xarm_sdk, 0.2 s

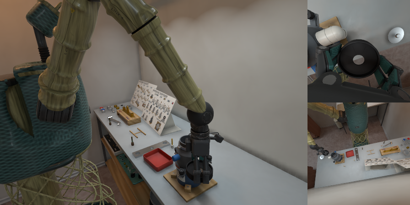R 523 -580 204, 0 0 -100, -52 -85 0, 96. Base. Camera 175 -1021 667, 36 88 -32, 91 -41 -7
arm.set_servo_cartesian([522.8, -579.5, 203.9, 179.9, -0.2, -31.5])
arm.set_gripper_position(727)
base.move(0.0, 0.0, 0.0)

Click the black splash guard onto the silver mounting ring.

arm.set_servo_cartesian([535.4, -549.9, 248.4, 180.0, 0.1, -31.4])
arm.set_gripper_position(641)
base.move(-0.1, 0.0, 0.0)
